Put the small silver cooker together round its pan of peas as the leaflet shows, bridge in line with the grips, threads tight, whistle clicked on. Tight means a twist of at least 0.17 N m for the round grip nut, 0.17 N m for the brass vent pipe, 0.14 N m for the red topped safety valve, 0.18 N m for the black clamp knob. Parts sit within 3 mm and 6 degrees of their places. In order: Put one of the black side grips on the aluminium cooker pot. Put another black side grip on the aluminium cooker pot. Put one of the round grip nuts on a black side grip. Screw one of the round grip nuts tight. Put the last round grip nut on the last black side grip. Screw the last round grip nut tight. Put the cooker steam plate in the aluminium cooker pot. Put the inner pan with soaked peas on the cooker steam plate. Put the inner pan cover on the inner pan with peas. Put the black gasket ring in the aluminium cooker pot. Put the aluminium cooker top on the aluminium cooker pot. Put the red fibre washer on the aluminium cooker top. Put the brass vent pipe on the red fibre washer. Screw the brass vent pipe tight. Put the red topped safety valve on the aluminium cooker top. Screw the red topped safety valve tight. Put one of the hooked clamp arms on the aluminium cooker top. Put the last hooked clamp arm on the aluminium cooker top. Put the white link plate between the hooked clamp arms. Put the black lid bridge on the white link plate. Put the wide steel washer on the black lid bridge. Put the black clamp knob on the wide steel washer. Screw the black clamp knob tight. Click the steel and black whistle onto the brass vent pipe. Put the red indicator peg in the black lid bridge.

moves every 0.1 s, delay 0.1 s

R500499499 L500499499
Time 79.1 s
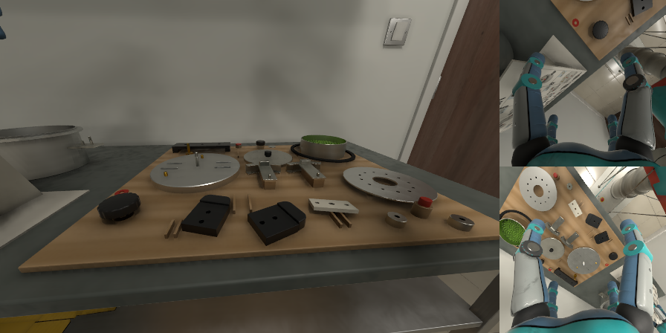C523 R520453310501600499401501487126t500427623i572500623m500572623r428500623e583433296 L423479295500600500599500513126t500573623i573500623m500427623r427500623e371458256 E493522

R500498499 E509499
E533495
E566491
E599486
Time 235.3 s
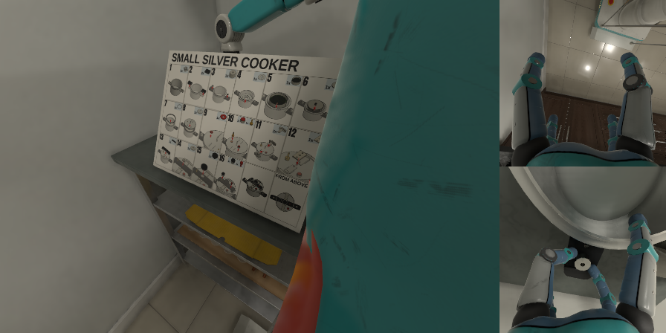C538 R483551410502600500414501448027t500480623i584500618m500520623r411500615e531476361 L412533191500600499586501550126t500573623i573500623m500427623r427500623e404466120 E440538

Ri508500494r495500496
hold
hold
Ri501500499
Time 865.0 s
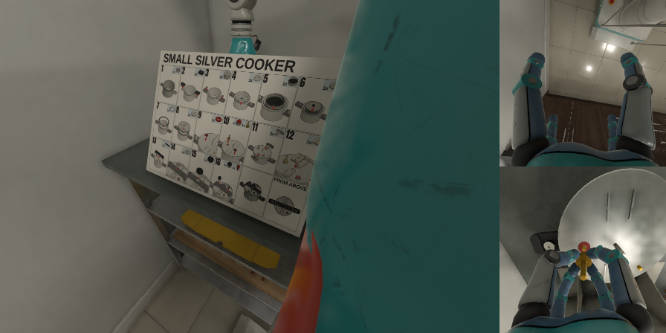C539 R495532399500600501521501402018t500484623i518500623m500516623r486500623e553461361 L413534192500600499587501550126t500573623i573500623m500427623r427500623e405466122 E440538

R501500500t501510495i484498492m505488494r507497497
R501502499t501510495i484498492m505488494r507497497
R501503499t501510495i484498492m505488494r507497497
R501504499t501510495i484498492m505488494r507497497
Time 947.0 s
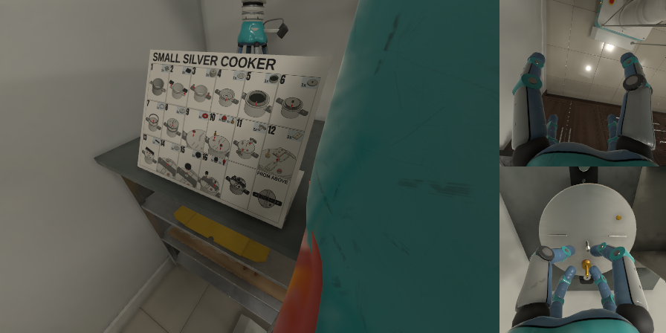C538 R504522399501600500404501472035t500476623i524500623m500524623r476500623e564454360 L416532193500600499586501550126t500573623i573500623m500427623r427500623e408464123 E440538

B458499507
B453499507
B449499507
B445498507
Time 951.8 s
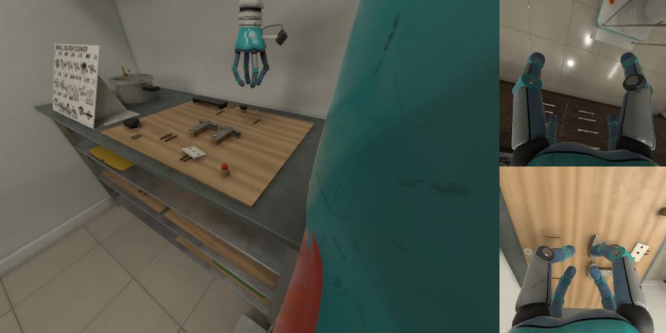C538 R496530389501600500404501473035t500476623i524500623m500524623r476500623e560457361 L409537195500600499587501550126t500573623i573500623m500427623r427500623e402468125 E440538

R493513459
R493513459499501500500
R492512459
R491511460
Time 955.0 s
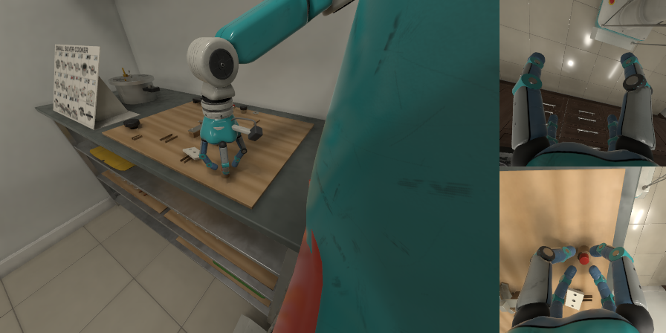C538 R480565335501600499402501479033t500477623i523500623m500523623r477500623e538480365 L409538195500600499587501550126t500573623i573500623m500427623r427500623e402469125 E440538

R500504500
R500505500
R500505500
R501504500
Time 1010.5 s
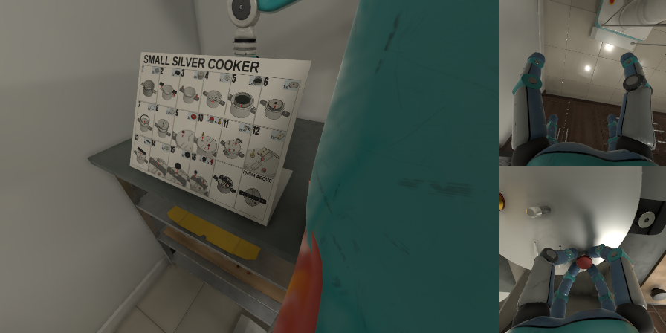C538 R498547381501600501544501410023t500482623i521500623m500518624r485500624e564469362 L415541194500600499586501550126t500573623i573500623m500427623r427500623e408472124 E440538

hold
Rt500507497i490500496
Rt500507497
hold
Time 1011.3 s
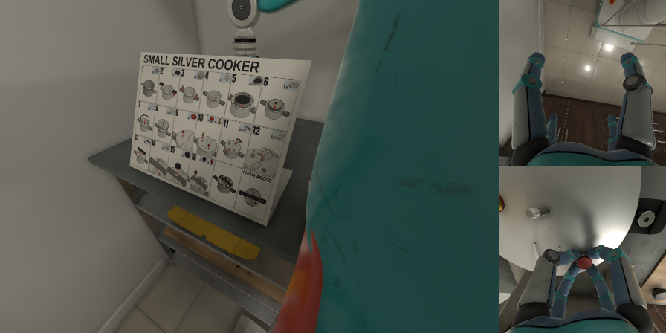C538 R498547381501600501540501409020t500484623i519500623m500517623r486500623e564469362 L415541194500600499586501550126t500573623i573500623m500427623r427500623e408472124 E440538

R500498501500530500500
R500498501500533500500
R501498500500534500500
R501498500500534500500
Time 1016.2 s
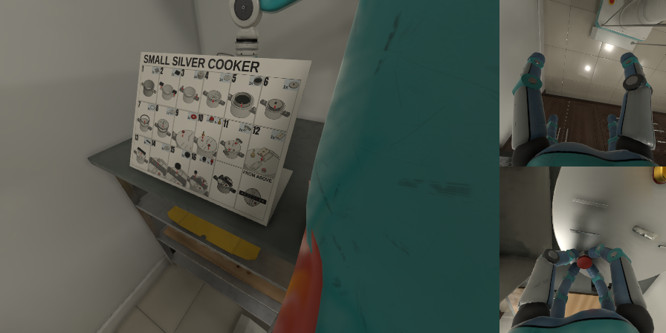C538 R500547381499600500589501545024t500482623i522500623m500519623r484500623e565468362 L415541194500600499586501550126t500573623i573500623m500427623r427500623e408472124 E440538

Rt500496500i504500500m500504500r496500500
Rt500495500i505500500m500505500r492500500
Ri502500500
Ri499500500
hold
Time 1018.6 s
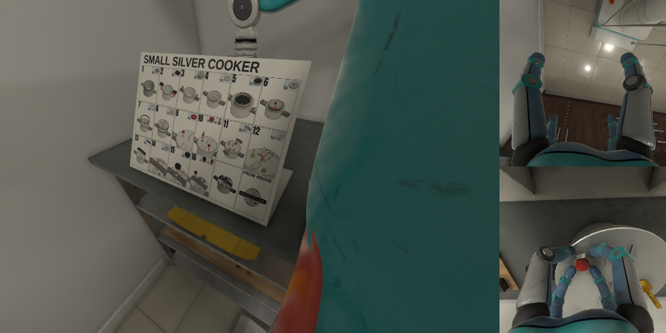C538 R499547382500600499462501593034t500477623i523500623m500524623r476500623e564468362 L415541194500600499586501551126t500573623i573500623m500427623r427500623e408472124 E440538

R500499500500447500500
R500498500500447500500
R500498499500448500500e499497500
R501498499500448500500
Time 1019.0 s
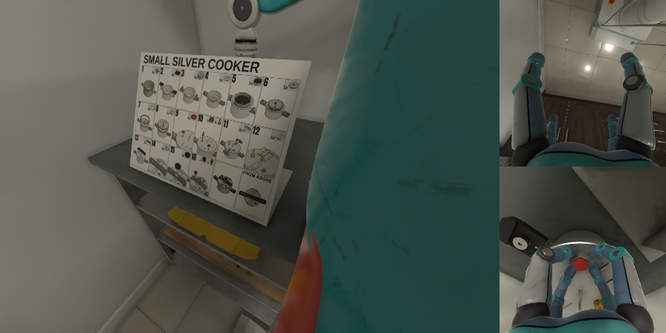C538 R498547381500600499408501539034t500477623i523500623m500524623r476500623e564469362 L415541194500600499586501550126t500573623i573500623m500427623r427500623e408472124 E440538

R501498500500448500500
R501498500500448500500
R500498500500448500500
R501499499500447500500
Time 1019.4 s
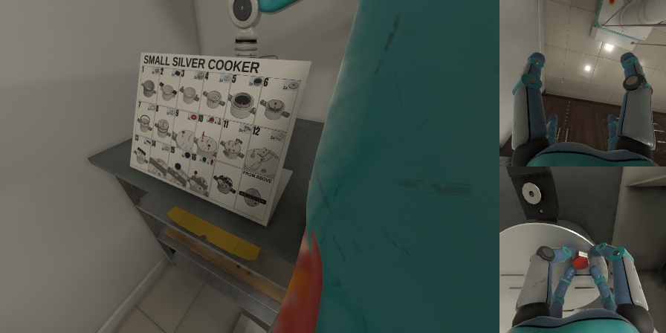C538 R498547381501600499407501463034t500477623i523500623m500524623r476500623e564469362 L415541194500600499586501551126t500573623i573500623m500427623r427500623e408472124 E440538

R501499500500447500500
R501498500501448500500
R500498500500448500500
R500499499500447500500
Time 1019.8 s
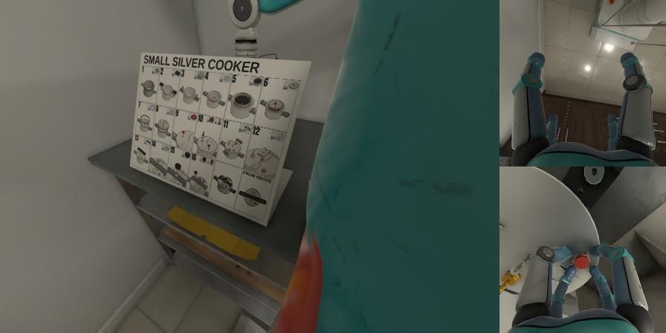C538 R499547381501600501461501408034t500477623i523500623m500524623r476500623e564469362 L415541194500600499586501550126t500573623i573500623m500427623r427500623e408472124 E440538

R501499499500448500500e499497500
R501499500500451500500
R500498500500469500500
R501499499500489500500
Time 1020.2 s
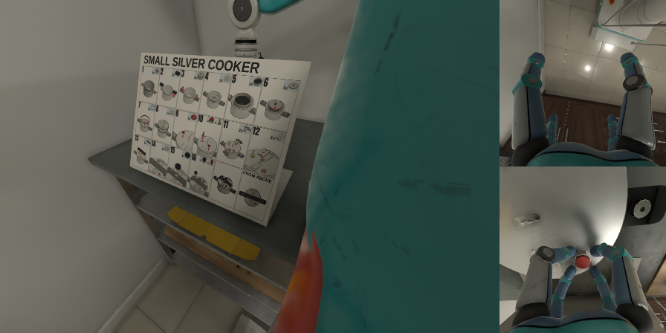C538 R499547381501600501536501407034t500477623i523500623m500524623r476500623e564469362 L415541194499600499586501550126t500573623i573500623m500427623r427500623e408472124 E440538

hold
R501498500
Rt500504500i496500500m500495500r504500500
Rt500505500i495500500m500494500r505500500
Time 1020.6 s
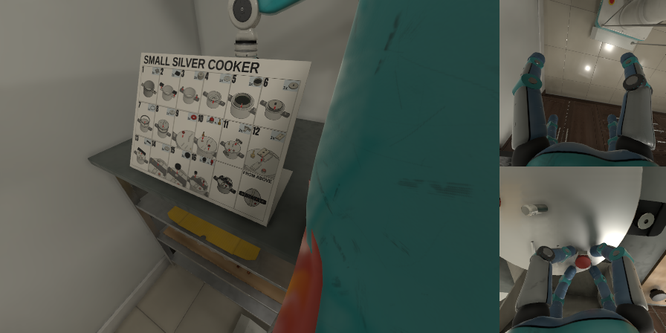C538 R499547381501600501545501411034t500477623i523500623m500524623r476500623e564469362 L415541194500600499586501551126t500573623i573500623m500427623r427500623e408472124 E440538

Rt500505500i495500500r505500500
Rt500505500i495500500m500494500r505500500
Rt500500499i499500500m500494500r505500500
Rm500494500r505500500
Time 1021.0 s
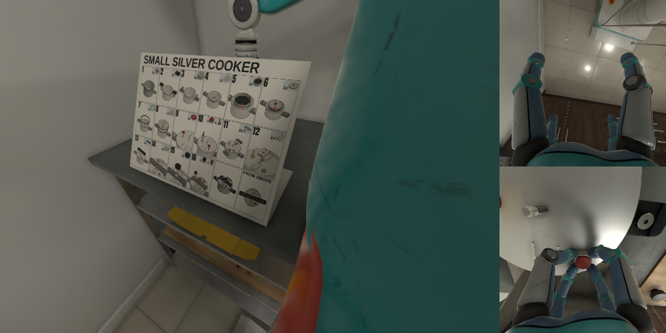C538 R499547381501600501544501410023t500481624i519500624m500517624r482500623e564469362 L415541194500600499586501550126t500573623i573500623m500427623r427500623e408472124 E440538

Rt500499499m500498499r506500499
Ri498500499m500497499r502500499
Rt500505499i492500497m500492496r506500497
Rt500508497i487500494m500487494r511500494
hold
Rt500507497
Rm500488494r511500495
R500498500500501500500t500507497i488500495m500487494
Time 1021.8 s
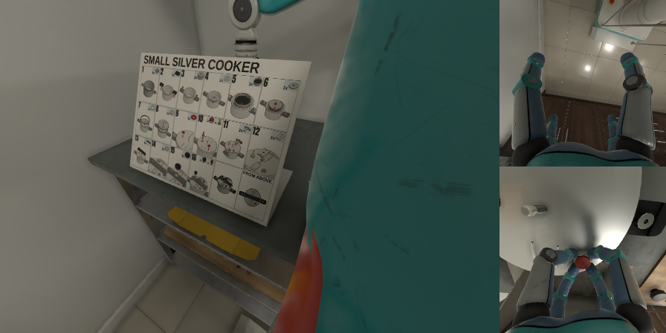C538 R499547381501600501544501410020t500481623i518500623m500514623r485500623e564469362 L415541194500600499586501550126t500573623i573500623m500427623r427500623e408472124 E440538

R500498500500507500500
R499498500500515500500i487500494m500487493r512500494
R499498500500524500500t500508496m500486493
R499497500500530501500
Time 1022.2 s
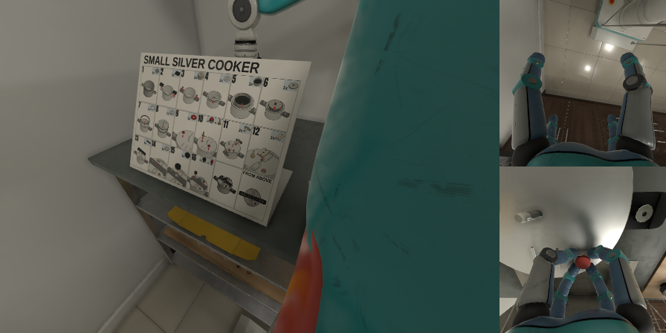C538 R499547381501600501530500405020t500481623i518500623m500514623r486500623e564469362 L415541194500600499586501550126t500573623i573500623m500427623r427500623e408472124 E440538

R499497500500533501500t500509496i486500493m500485492r513500493
R499497500500534500500i485500493
R500497500500534500500
R500497500501534500500r514500493
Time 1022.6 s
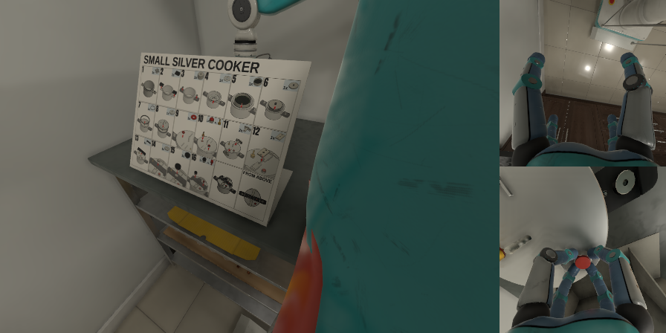C538 R498547381501600500481500402020t500481623i518500623m500514623r486500623e564469362 L415541194500600499586501550126t500573623i573500623m500427623r427500623e408472124 E440538

R500497500500534500500m500484492
R500497500500533500500t500510496i485500493
R500497501500533500500
R501497501500534500500
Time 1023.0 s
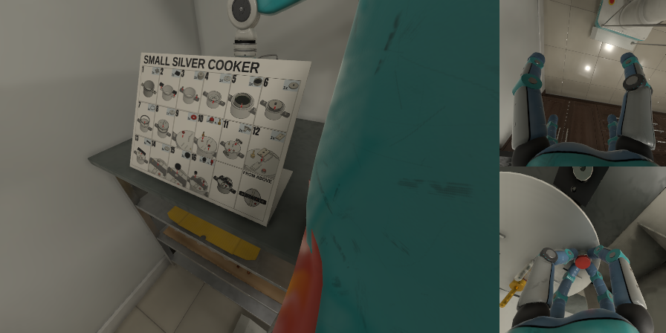C538 R498547381501600500436501424019t500481623i518500623m500514623r486500623e564470362 L415541194500600499586501550126t500573623i573500623m500427623r427500623e408472124 E440538

R501497501500534500500e498496500
R501498500500534500500
R501497500500534500500
R501497500500534500500
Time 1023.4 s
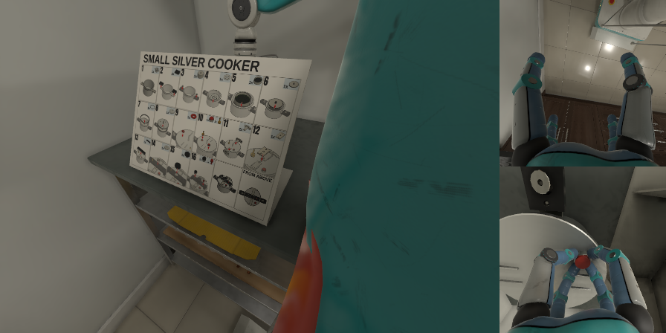C538 R498547382501600500406501465019t500482623i518500623m500514623r486500623e563468362 L415540194500600499586501551126t500573623i573500623m500427623r427500623e408472124 E440538

R501497500500534500500
R501498500500534500500
R501498500500534500500
R501497499500533500500
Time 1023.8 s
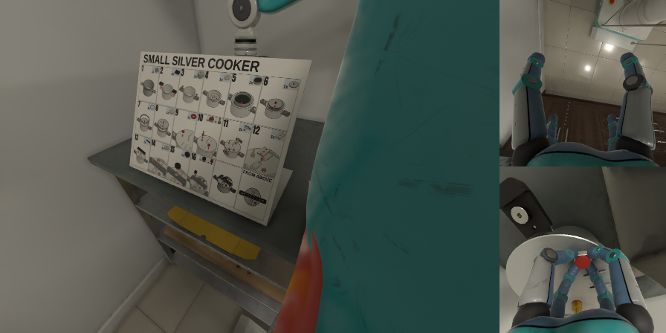C538 R498547382501600499401501515019t500482623i518500623m500514623r486500623e564469362 L415540194500600499586501550126t500573623i573500623m500427623r427500623e408472124 E440538

R501497499500533500500
R501497499500534500500
R501497500500534500500
R501497499500534500500
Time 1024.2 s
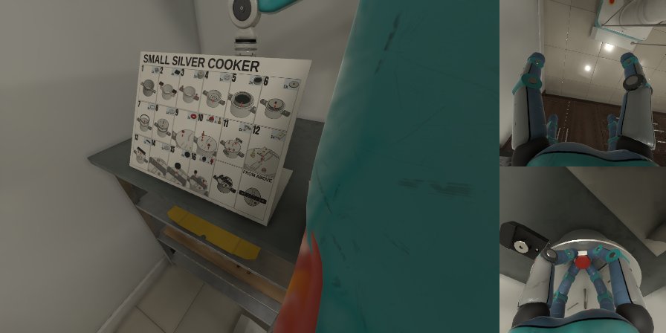C538 R498547383500600499421501561019t500482623i518500623m500514624r486500623e564469362 L415540194500600499586501551126t500573623i573500623m500427623r427500623e408472124 E440538

R501497499500534500500
R501497499500534500500
R501497499500534500500
R501497499500534500500
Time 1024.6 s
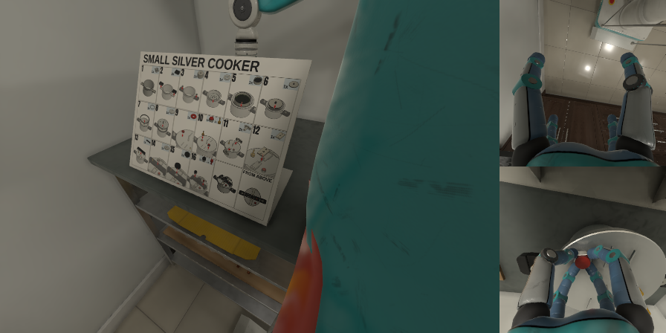C538 R499547383500600499461501592019t500482623i518500623m500514624r486500623e564469362 L415540194500600499586501551126t500573623i573500623m500427623r427500623e408472124 E440538

R501497499500534500500e499496500
R501497499501533500500
R501497500501533500500t500510495i485501493m499484491r514501493
R501498500500534500500
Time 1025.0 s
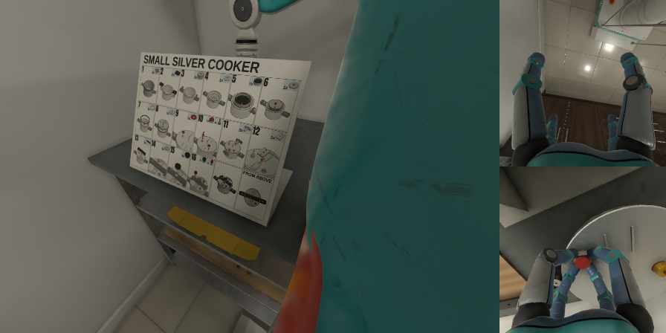C538 R499547382500600499510501599019t500482623i518500623m500514624r486500623e564468362 L415541194500600499586501550126t500573623i573500623m500427623r427500623e408472124 E440538

R500498499500534500500
R500498499500534500500
R500497499500534501500
R500497499500534501500
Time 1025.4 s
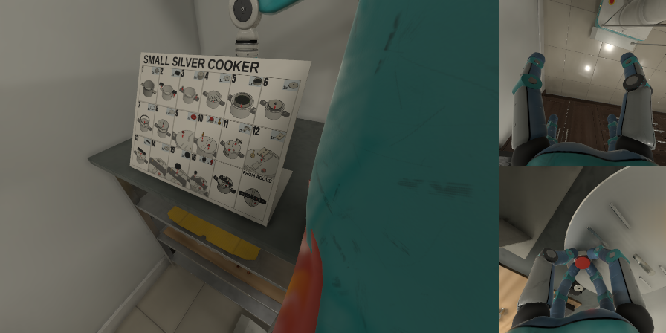C538 R500547382499600499558501582019t500482623i518500623m500514623r485500623e564468362 L415541194500600499586501551126t500573623i573500623m500427623r427500623e408472124 E440538

R500497499500534500500
R500497499500532500500
R500497499501519500500i486501494m499484492r514501493
R500497500501507500500i486501494m499484492r514501493
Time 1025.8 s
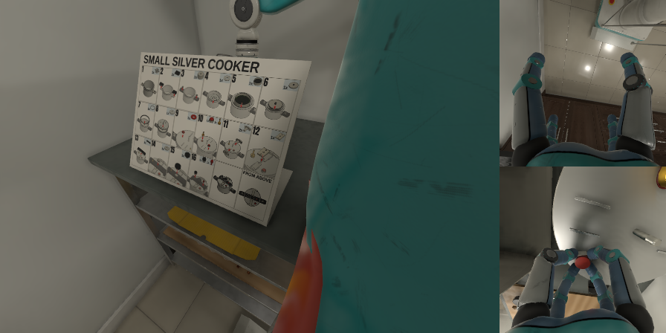C538 R500547382499600500588501547019t500482623i518500623m500514623r485500623e564468362 L415541194500600499586501550126t500573623i573500623m500427623r427500623e408472124 E440538

R500497500500501500500i485501493m499484491r514501493
Ri485501493m499484491r514501493
Ri485501493m498484491r514501493
Ri486501493m498484491r514501493
Ri486501493m498484491r514501493
Ri486501493m498484491r514501493
Ri486501493m498484491r514501493
Rt500508496i488501495m499487493r511501494
Rt500503499i495500498m499495498r504500498
Rt500499500i501500500m500501500r499500500
Rt500498500i502500500m500502500r498500500
Rt500497500i503500500m500503500r497500500
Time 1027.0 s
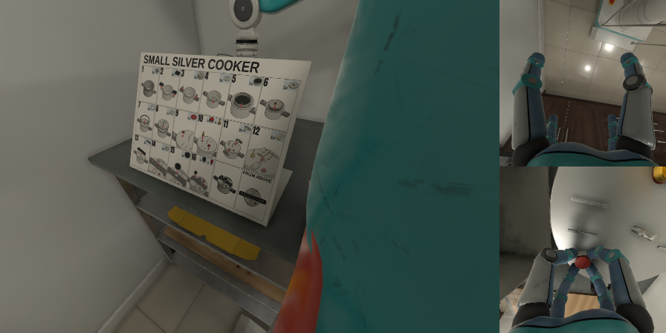C538 R500547382499600500589501545021t500481623i519500623m500515624r484500623e564468362 L415541194500600499586501551126t500573623i573500623m500427623r427500623e408472124 E440538

Rt500496500i504500500m500503500r497500500
Rm500508499r493500500
Rm500506499r494500500
Rr496500500
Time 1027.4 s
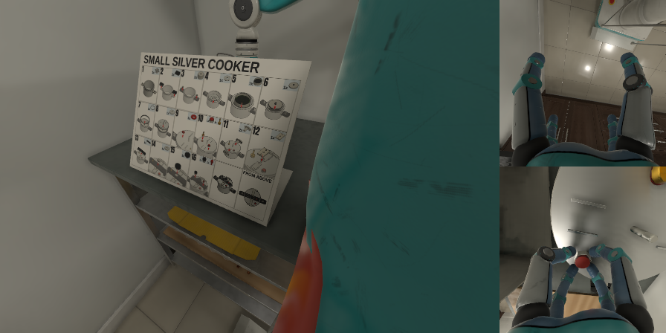C538 R500547382499600500589501545029t500477623i522500623m500519624r480500623e564468362 L415541194500600499586501550126t500573623i573500623m500427623r427500623e408472124 E440538

hold
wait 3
R500498499
R499498499
hold
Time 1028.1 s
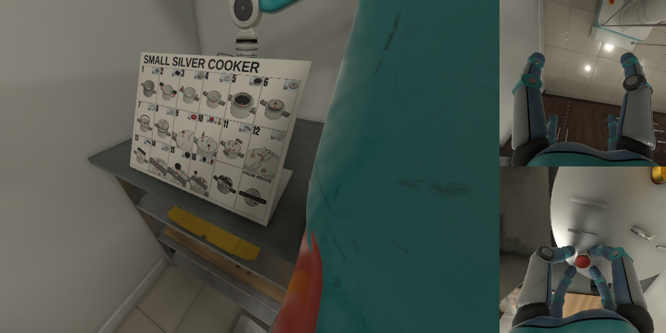C538 R500547382499600500589501545034t500476623i523500624m500523623r477500623e564468362 L415541194500600499586501550126t500573623i573500623m500427623r427500623e408472124 E440538

hold
hold
R501498500500478500500
R501498500500457500500
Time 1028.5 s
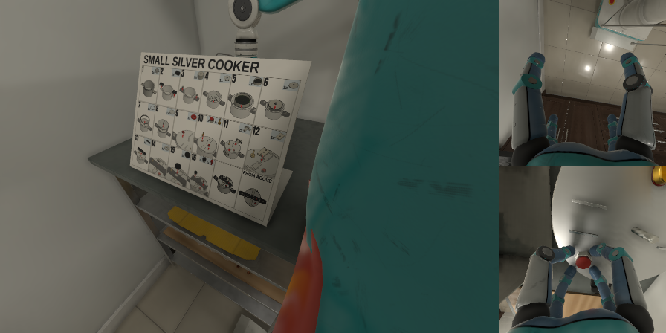C538 R499547382499600500588501548034t500476623i523500624m500523623r477500623e564468362 L415541194500600499586501550126t500573623i573500623m500427623r427500623e408472124 E440538

R501498500500449500500e499497500
R501498499500448500500
R500498499500448500500
R501499499500447500500
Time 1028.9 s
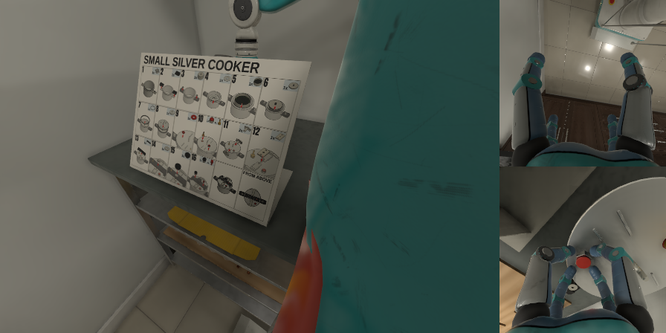C538 R499547382499600500530501595034t500476623i523500624m500524623r477500623e564468362 L415541194500600499586501550126t500573623i573500623m500427623r427500623e408472124 E440538

R501499500500447500500
R500498500500448500500
R500498500500448500500
R500498500500447500500
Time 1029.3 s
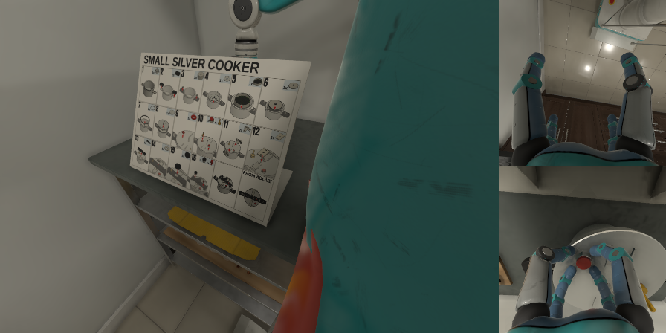C538 R499547382500600499445501583034t500476623i523500624m500524623r477500623e564469362 L415541194500600499586501551126t500573623i573500623m500427623r427500623e408472124 E440538

R501498500500448500500
R501498500500448500500
R500498500500448500500
R500499500500448500500e498498500
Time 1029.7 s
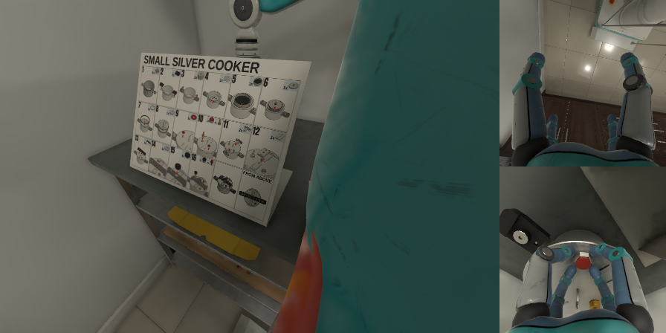C538 R499547382500600499405501530034t500476623i523500624m500524623r477500623e565469362 L415541194500600499586501550126t500573623i573500623m500427623r427500623e408472124 E440538

R501499500500448500500
R501498500500447500500
R500498499500447500500
R500498499500448500500
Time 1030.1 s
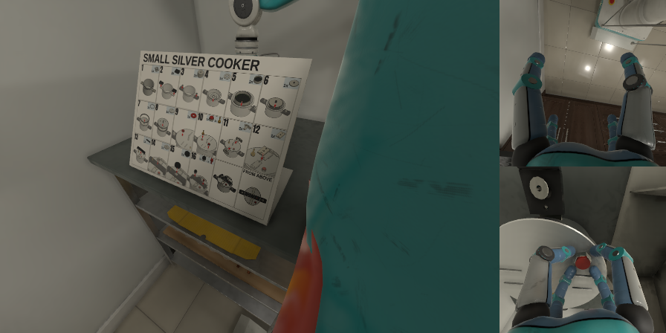C538 R498541378501600500411501454034t500476623i523500624m500524623r477500623e564462358 L413535192500600499587501550126t500573623i573500623m500427623r427500623e405466122 E440538

R501498500500448500500
R501498500500447500500
R501498499500447500500
R501498499501448500500
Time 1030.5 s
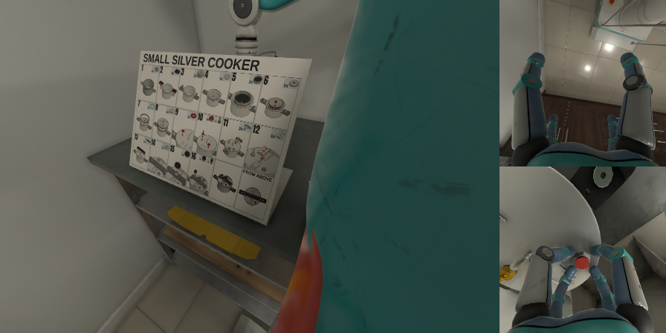C538 R498540378501600500470500405034t500476623i523500624m500524623r477500623e564463358 L413535192500600499587501550126t500573623i573500623m500427623r427500623e405466122 E440538

R500498500501448500500e499497500
R500498500500451500500
R501498500500469500500
hold
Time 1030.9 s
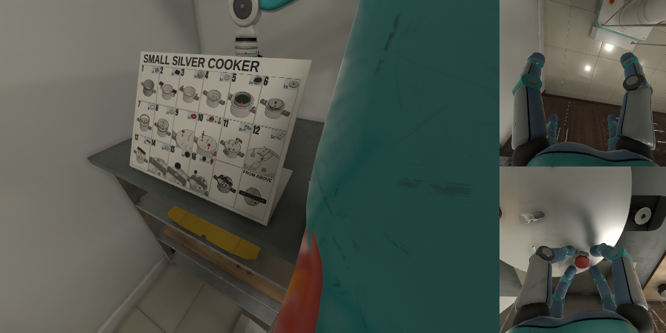C538 R499546381501600501541501409034t500476623i523500624m500524623r477500623e564468362 L415540194500600499586501550126t500573623i573500623m500427623r427500623e408472124 E440538

hold
hold
Rt500505500i494500500m500495500r506500500
hold
Rt500505500i494500500
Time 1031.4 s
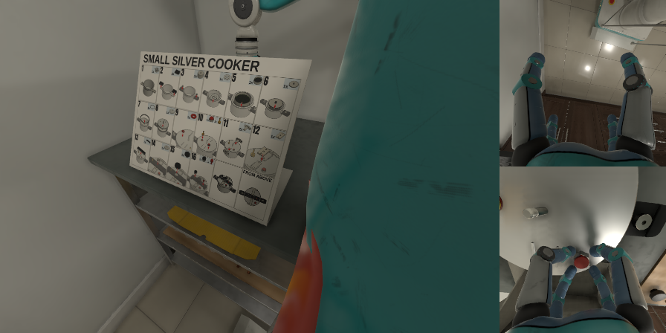C538 R499541378501600502543501410030t500478623i521500624m500522623r478500624e564462358 L413535192500600499587501550126t500573623i573500623m500427623r427500623e405466122 E440538

Rt500505500i494500499m500495500r506500499
Rt500505500i494500499m500495500r501500499
Rt500500499i494500499m500495500
Rt500499499i499500499m500497500
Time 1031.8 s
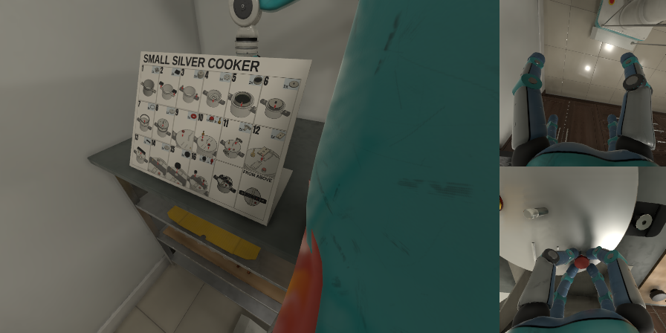C538 R499541378501600502543501410022t500482624i516500624m500517624r481500624e564462358 L413535192500600499587501550126t500573623i573500623m500427623r427500623e405466122 E440538

Rt500509496i490500495m500491495r512500495
Rt500515494i483500491m500484491r520500491
Rt500516493i481500490m500483490r521500490
R500498499t500514493m500483490
Rt500514493i481500489m500482490
hold
Rt500515493i480500489r521500489
Rt500515492i480500488m500481489
R500498499499501500500t500516492i479500488r522500488
R501498499499505500500t500517491i477499486m500479487r523499487
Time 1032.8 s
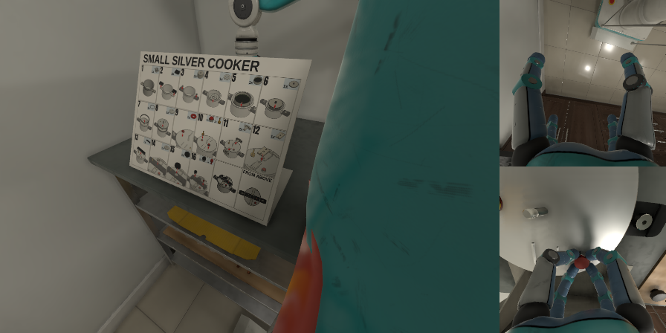C538 R499541378501600502543501410019t500483623i515500623m500515623r483500623e564463358 L413535192500600499587501550126t500573623i573500623m500427623r427500623e405466121 E440538

R500498499500510500500t500518490i476499485m500478486r524499486
R500498499500515500500i475499484m500477485r526499485
R500498499500518500500t500519490i475499484
R500498499500518500500i475499484r525499485
